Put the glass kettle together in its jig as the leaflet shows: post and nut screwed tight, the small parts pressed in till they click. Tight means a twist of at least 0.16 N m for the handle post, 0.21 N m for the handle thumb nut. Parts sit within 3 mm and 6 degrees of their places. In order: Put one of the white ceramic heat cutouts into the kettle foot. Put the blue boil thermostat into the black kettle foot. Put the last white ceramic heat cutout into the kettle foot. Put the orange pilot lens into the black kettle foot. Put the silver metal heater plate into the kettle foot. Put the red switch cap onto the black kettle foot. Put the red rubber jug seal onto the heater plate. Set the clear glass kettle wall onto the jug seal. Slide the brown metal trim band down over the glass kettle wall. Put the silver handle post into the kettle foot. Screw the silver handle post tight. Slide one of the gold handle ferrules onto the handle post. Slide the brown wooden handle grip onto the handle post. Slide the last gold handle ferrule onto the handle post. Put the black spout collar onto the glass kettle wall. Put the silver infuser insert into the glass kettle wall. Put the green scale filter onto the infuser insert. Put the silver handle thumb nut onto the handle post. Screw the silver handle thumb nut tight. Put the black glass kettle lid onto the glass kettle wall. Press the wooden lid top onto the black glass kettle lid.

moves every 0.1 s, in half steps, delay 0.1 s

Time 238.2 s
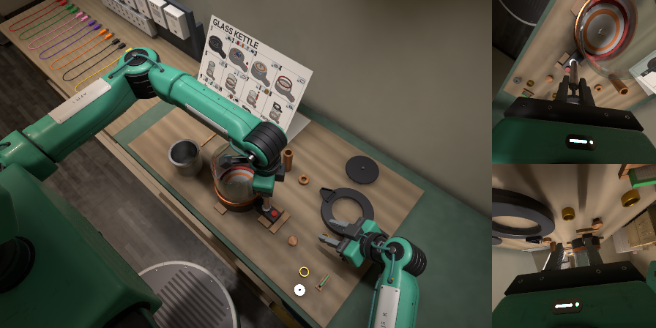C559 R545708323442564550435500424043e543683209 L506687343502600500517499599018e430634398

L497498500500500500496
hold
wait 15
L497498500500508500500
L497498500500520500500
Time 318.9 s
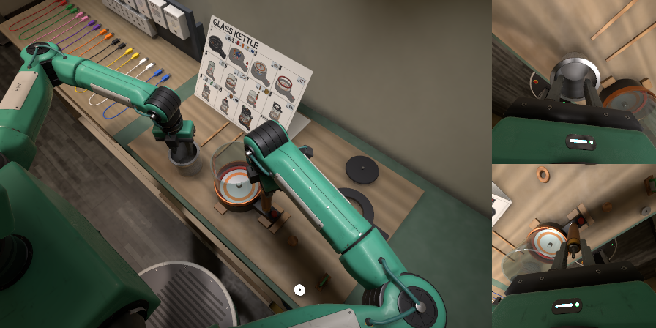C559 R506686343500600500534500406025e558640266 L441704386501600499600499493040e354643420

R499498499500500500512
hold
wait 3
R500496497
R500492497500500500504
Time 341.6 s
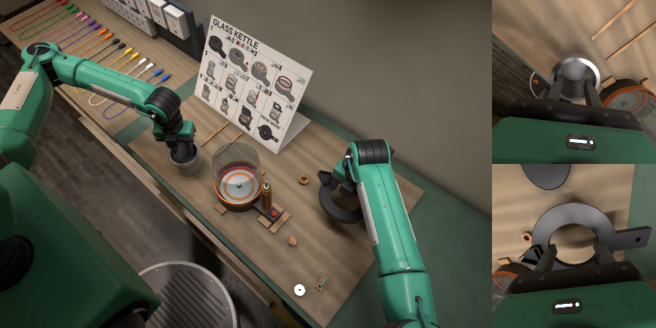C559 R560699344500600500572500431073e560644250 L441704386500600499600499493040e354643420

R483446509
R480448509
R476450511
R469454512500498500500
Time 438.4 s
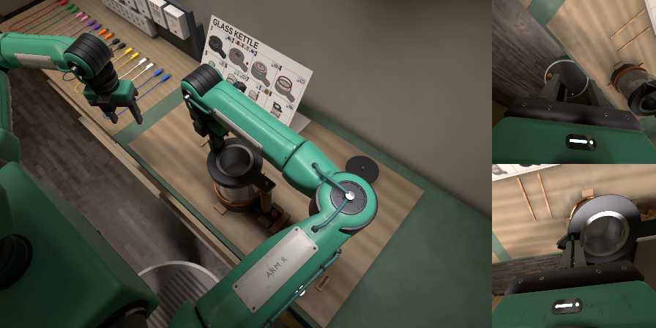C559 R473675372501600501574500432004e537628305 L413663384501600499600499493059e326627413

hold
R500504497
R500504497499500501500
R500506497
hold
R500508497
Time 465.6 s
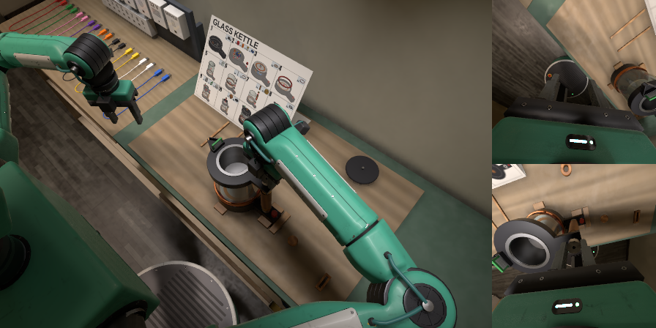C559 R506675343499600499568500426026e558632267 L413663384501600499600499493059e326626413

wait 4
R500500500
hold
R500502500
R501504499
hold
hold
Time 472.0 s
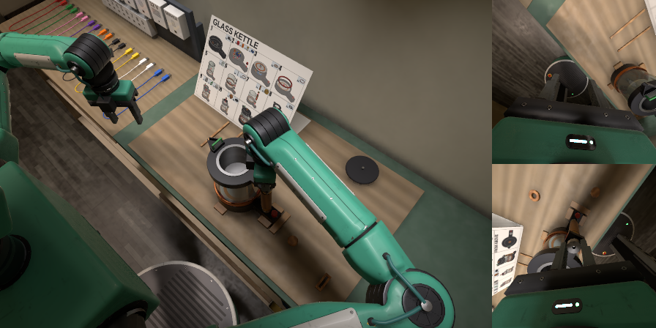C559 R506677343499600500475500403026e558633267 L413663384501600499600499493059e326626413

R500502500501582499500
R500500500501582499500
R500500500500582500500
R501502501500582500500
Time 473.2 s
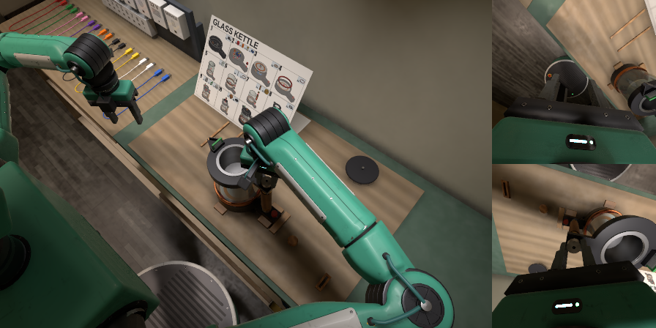C559 R506677343500600500411500546026e558634267 L413663384501600499600499493059e326626413

R503502500501558499500
R503500500500546500500
R503500500500528500500
R503500500501512499500
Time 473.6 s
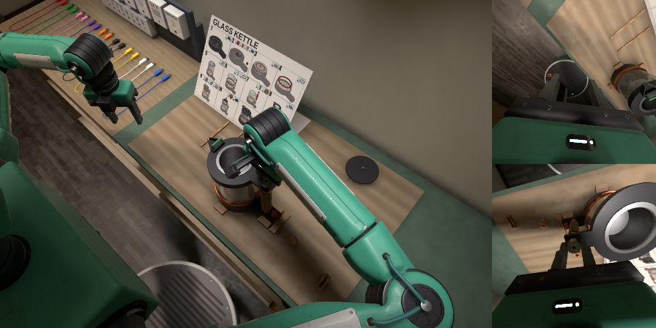C559 R507677343500600500431500572026e558634267 L413663384501600499600499493059e326626413

hold
hold
R500498497500500500500
hold
hold
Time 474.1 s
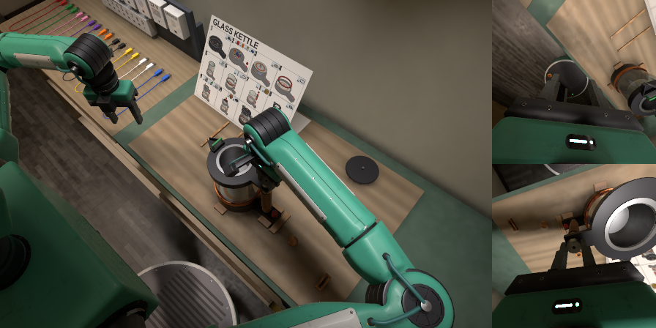C559 R506677343500600500432500573026e558634266 L413663384501600499600499493059e326626413

hold
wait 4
R500498497500500500514
R500500497500500500507
R501502499
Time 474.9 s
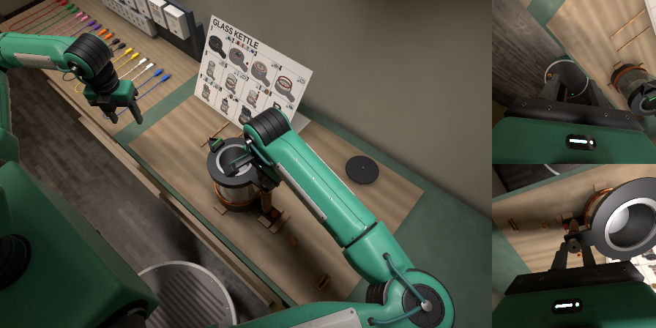C559 R507677343500600500432500573037e558634266 L413663384501600499600499493059e326626413

hold
hold
hold
R498498496
hold
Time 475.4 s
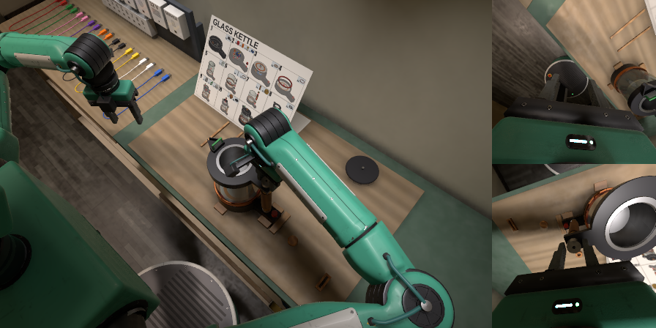C559 R507678343500600500432500573033e558634266 L413663384501600499600499493059e326626413

R498498496
hold
hold
R499498499501500499496
hold
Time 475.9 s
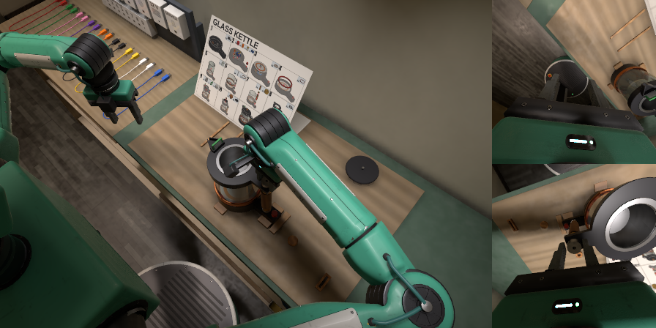C559 R507677343500600500432500573032e558634266 L413663384501600499600499493059e326626413

R500498497500500500500
R500498497500500500496
hold
R500498497500500500496
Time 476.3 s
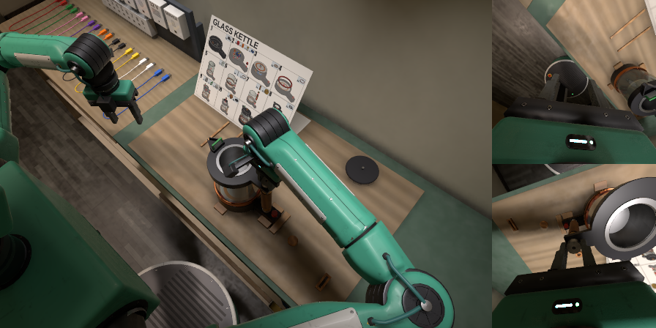C559 R506677343501600500432500573027e558634266 L413663384501600499600499493059e326626413

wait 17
R500498497500506500500
R500498497500518500500
R500498497500528500500
R500498497500532500500
R500498497500532500500
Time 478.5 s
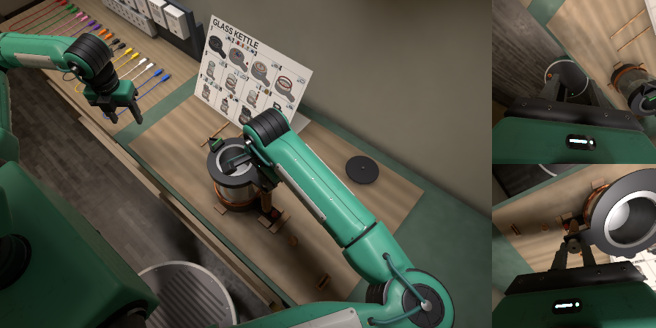C559 R506677343501600500443500582027e558634266 L413663384501600499600499493059e326626413

R500498497500532500500
R500498497500530500500
R500498497500530500500
R500498497500532500500
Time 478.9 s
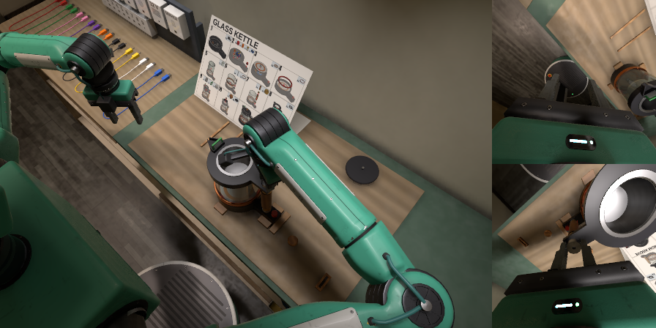C559 R506677343501600500464500593027e558634266 L413663384501600499600499493059e326626413

R500498497500532500500
R500498497500530500500
R500498497500532500500
R500498497500532500500
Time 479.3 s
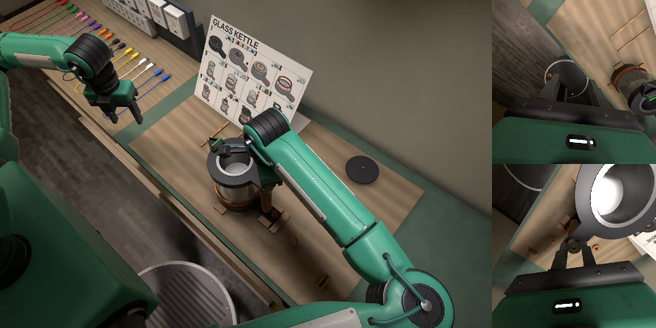C559 R506677343500600500486500599027e558634266 L413663384501600499600499493059e326626413

R500498497500530500500
R500498497500530500500
R500498497501532499500
R500498497501532499500
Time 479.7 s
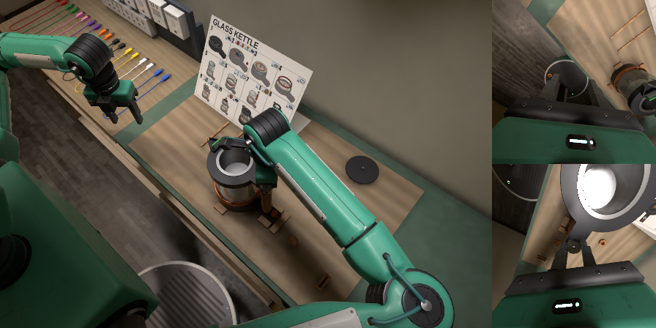C559 R506677342500600500510500600027e558634266 L413663384501600499600499493059e326626413

R500498497500530500500
R499498499500526500500
hold
hold
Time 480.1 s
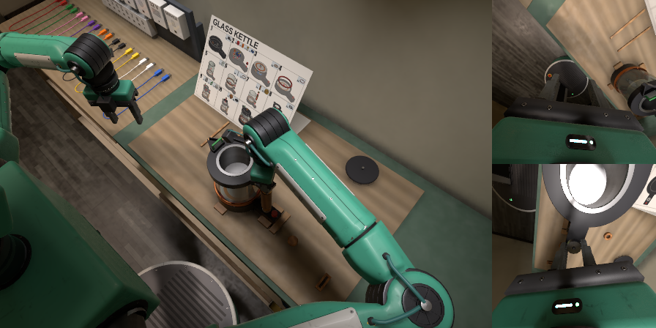C559 R506677342501600499530500596027e558634267 L413663384501600499600499493059e326626413

hold
R500498497500500500515
hold
hold
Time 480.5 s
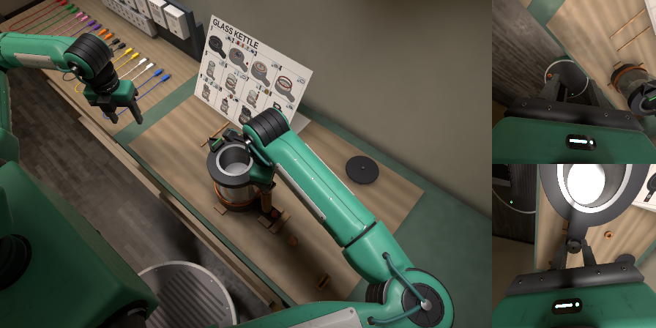C559 R506677342501600499530500595042e558634267 L413663384501600499600499493059e326626413

hold
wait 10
R499498499500488500500
R499498499500464500500
R499500499500446500500
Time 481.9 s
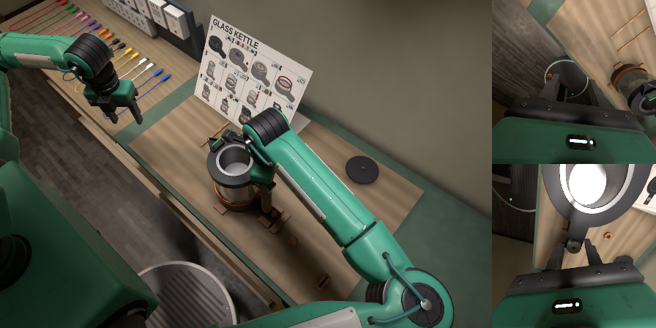C559 R506677343501600499518501598042e558634267 L413663384501600499600499493059e326626413

R500500497500438500500
R500498497500436500500
R500498497500438500500
R500498497500438500500
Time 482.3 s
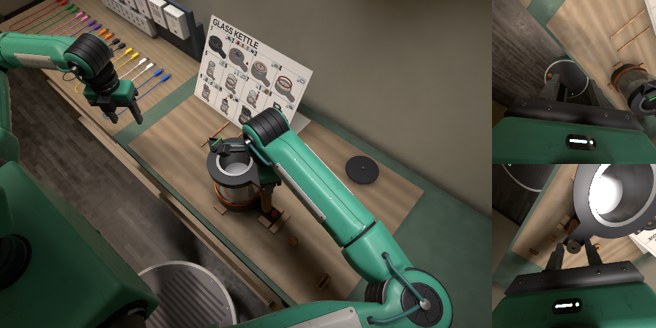C559 R506677343501600499473501596042e558635267 L413663384501600499600499493059e326626413

R500498497500438500500
R500498497500438500500
R500498497500438500500
R500498497500436500500
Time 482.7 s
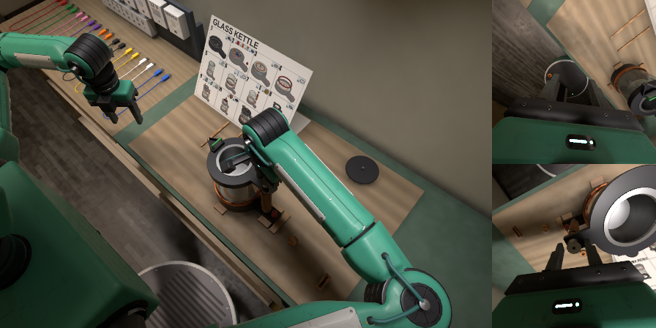C559 R506677343501600500432501574042e558635267 L413663384501600499600499493059e326626413

R500498497500436500500
R500498497501438501500
R499498499501438501500
R499500499500438500500
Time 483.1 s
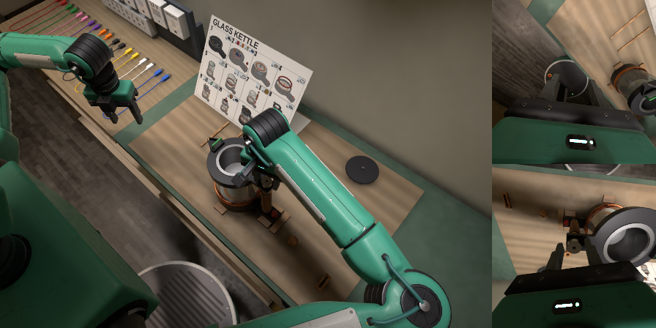C559 R506677343500600500407500536042e558636267 L413663384501600499600499493059e326626413

R500500497500436500500
R500500497500438500500
R500498497500438500500
R500498497500438500500
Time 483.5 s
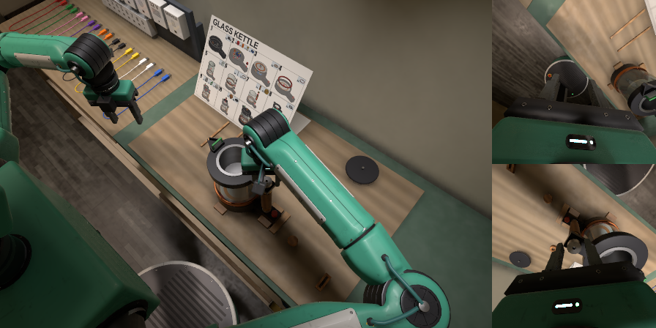C559 R506677343500600500401500490042e558636267 L413663384501600499600499493059e326626413

R500498497500438500500
R500498497500438500500
R499498499500436500500
R499498499500438500500
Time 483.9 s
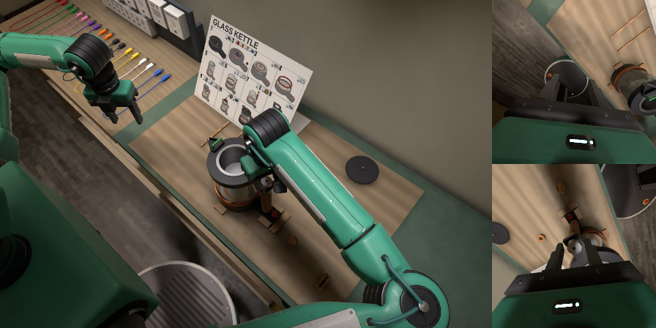C559 R506677343500600500416500446042e557637267 L413663384501600499600499493059e326626413

R499500499500438500500
R500500497501438501500
R500498497501438501500
R500498497500438500500
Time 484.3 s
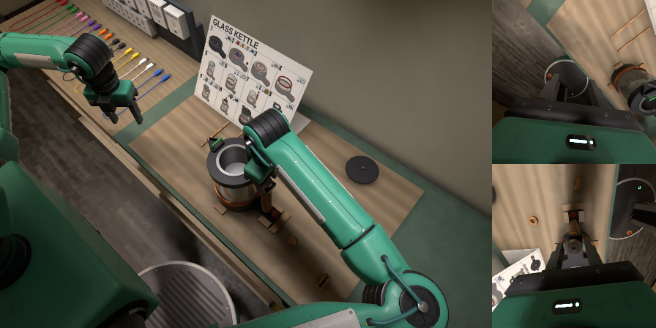C559 R506677343500600501449500414042e558638266 L413663384501600499600499493059e326626413

R499498499500450500500
R499498499500474500500
R500498497
hold
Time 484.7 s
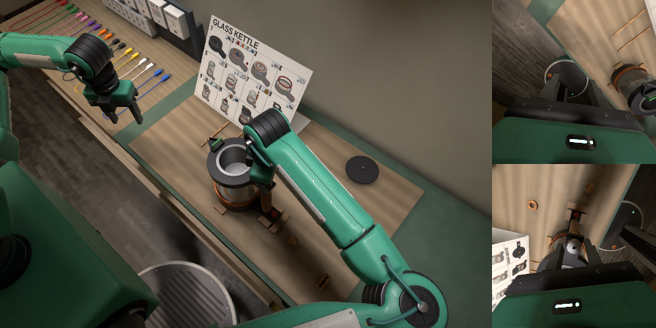C559 R506677343500600500470500405042e557638267 L413663384501600499600499493059e326626413

R500498497500500500500
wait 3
R500500497501500499496
hold
R500498497500500500496
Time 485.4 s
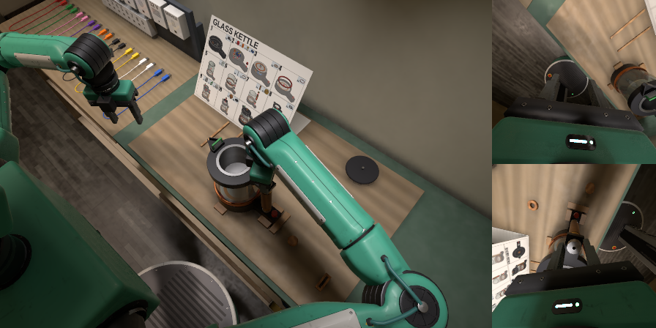C559 R506677343500600501470501404038e558638267 L413663384501600499600499493059e326626413

hold
R499498499500500500496
hold
R500498497500500500496
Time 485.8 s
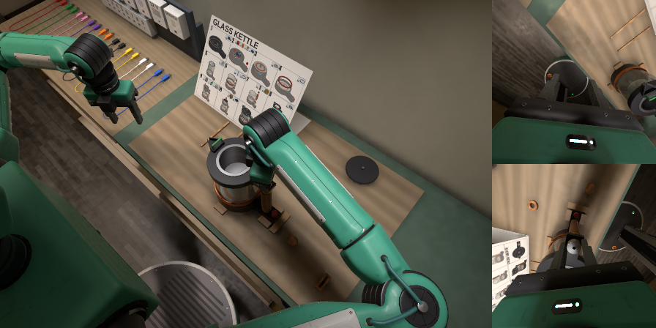C559 R506677343500600500470500404030e557638267 L413663384501600499600499493059e326626413

hold
R501498499500500500496
hold
hold
R500498497
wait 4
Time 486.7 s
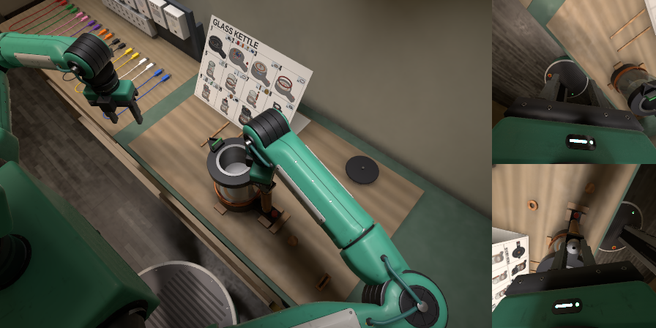C559 R506677343500600500470500404027e557638267 L413663384501600499600499493059e326626413

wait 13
R500498497500516500500
R500498497500546500500
R500498497500570500500
R500498497500580500500
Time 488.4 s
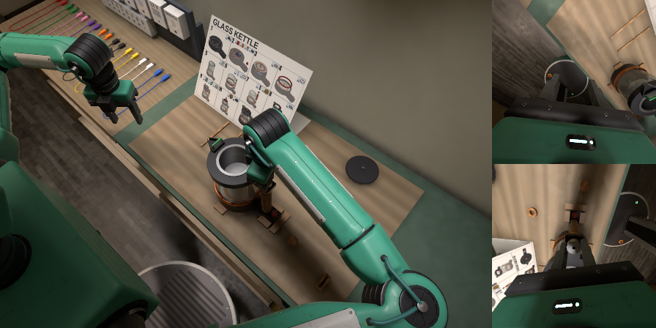C559 R506677343500600500444500417027e557638267 L413663384501600499600499493059e326626413

R500498497500582500500
R500498497501580499500
R499498499501580499500
R500498500500580500500
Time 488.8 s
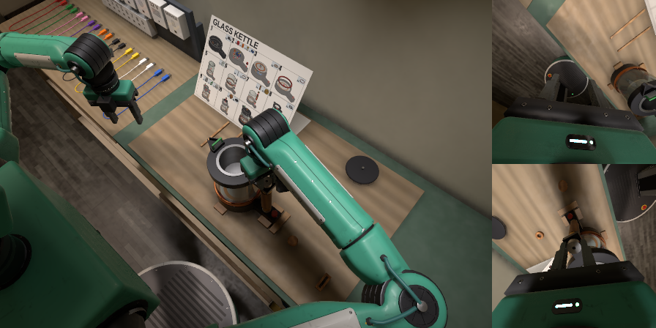C559 R506677343501600500407501463027e557638267 L413663384501600499600499493059e326626413

R501498499500582500500
R500498497501580499500
R500498497501580499500
R500498497501580499500
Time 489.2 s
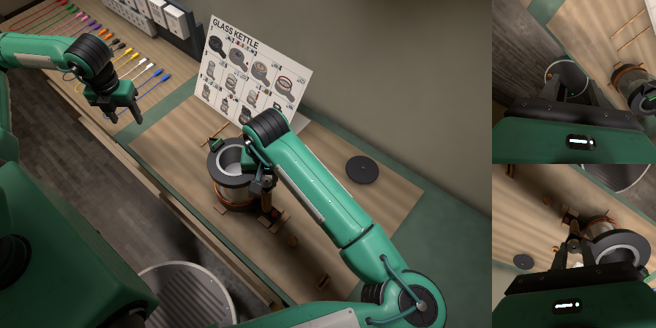C559 R506677343501600500402501522027e557638267 L413663384501600499600499493059e326626413

R500498497501582499500
R499498499501582499500
R499498499500580500500
R500498497500580500500
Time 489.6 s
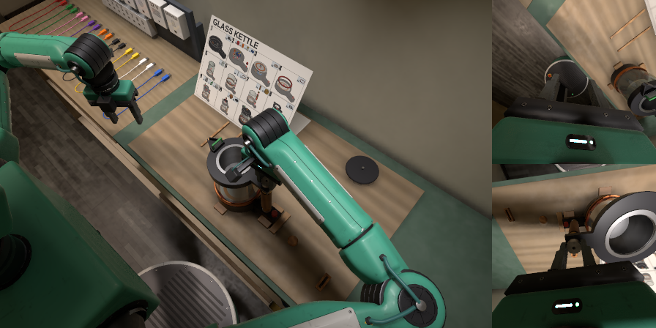C559 R506677343501600500432501573027e557639268 L413663384501600499600499493059e326626413

R500498497500582500500
R499498499500582500500
R499498499500582500500
R499498499501580499500
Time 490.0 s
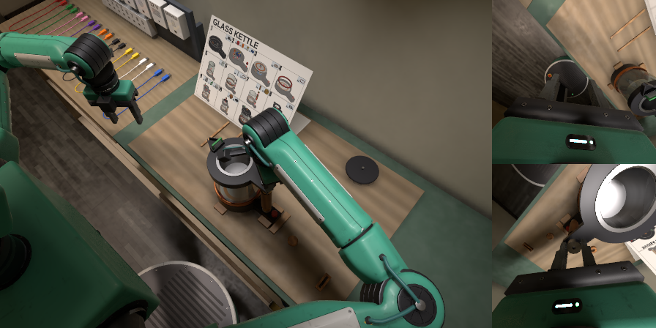C559 R506677343501600499485501599027e557639268 L413663384501600499600499493059e326626413

R500498497501580499500
R500498497501566501500
R499498499501534501500
R499498499500510500500
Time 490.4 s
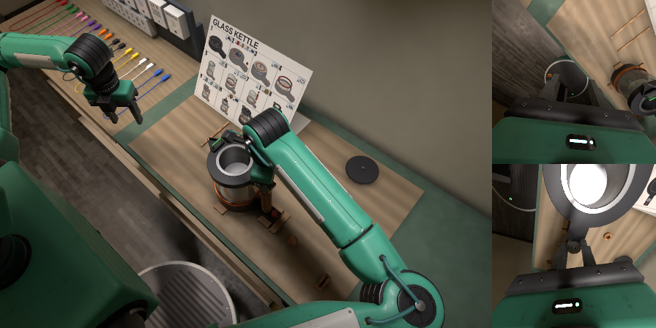C559 R506677342501600499529500596027e557639267 L413663384501600499600499493059e326626413

hold
hold
R499498499500500500515
hold
hold
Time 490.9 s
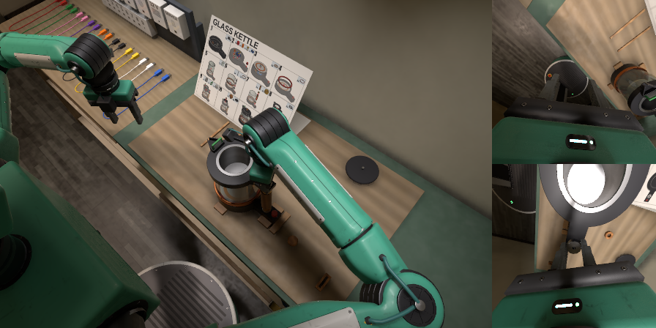C559 R506677343501600499530501595041e557639268 L413663384501600499600499493059e326626413

hold
hold
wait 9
R500498497500488500500
R500498497500464500500
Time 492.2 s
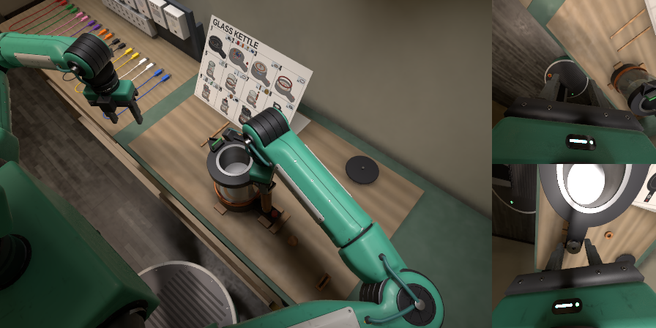C559 R506677343501600499527501596042e557639268 L413663384501600499600499493059e326626413

R500498497500446500500
R500500497500438500500
R500500497500436500500
R500498497500436500500
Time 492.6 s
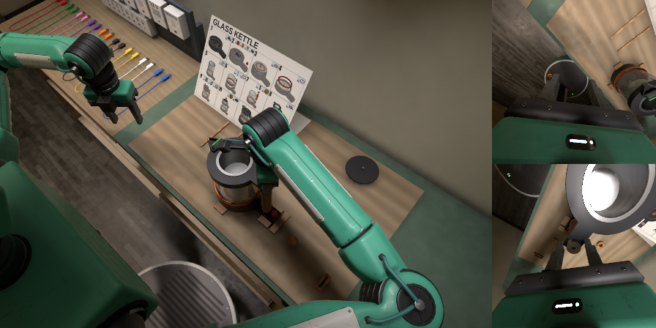C559 R506678343501600499484501599042e557640268 L413663384501600499600499493059e326626413

R500498497500438500500
R500498497500438500500
R500498497500438500500
R500498497500438500500
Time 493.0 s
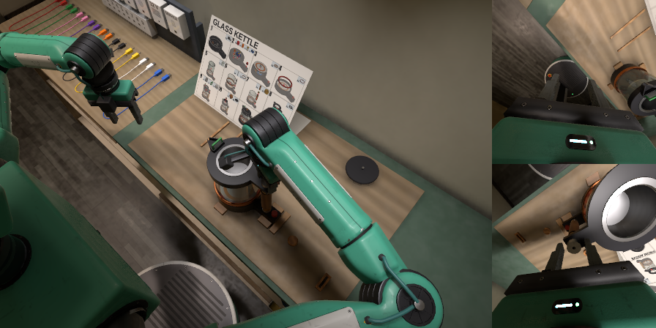C559 R506677343501600499441501581042e557640268 L413663384501600499600499493059e326626413

R500500497500438500500
R500500497500438500500
R500498497501438501500
R500498497501438501500
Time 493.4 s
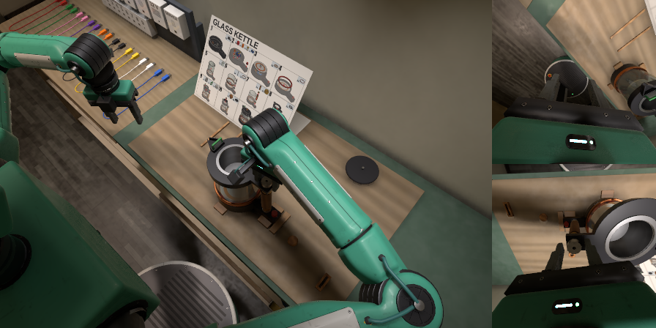C559 R506678343501600500411501546042e557640267 L413663384501600499600499493059e326626413

R500498497500438500500
R499498499500438500500
R499498499500438500500
R499498499500438500500
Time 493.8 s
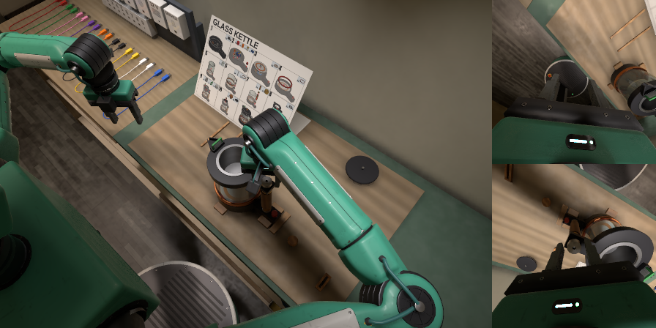C559 R506677343501600500400501501042e557640267 L413663384501600499600499493059e326626413

R500498497500438500500
R500500497500436500500
R500500497500436500500
R499498499500438500500
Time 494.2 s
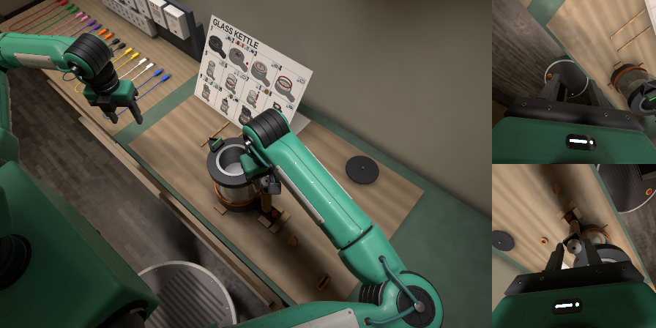C559 R506678343501600500410501456042e557641267 L413663384501600499600499493059e326626413

R499498499500438500500
R500498497500438500500
R500498497500438500500
R498498496501438501500
